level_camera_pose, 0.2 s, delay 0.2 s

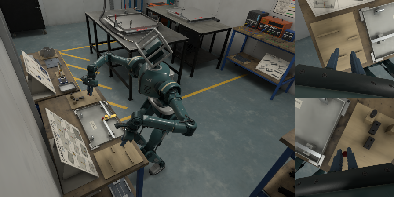R -420 976 1274, -12 93 -34, -94 0 34, 13. L -97 917 748, -38 92 -1, -3 0 100, 30. Base. Camera 1055, 3 62 79, 100 -5 0
R395744569488593466406500534013 L476729437462592499497500600030 B500500500

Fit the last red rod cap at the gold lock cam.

R412744550480594471417500556000
